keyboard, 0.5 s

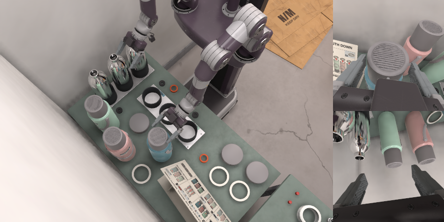R -235 1122 679, -54 67 -50, 68 0 -73, 94. L -68 1232 350, -67 47 -58, -65 0 76, 94. Base. Camera 1574, -4 94 35, 100 4 0

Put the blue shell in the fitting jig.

L> a3 s2
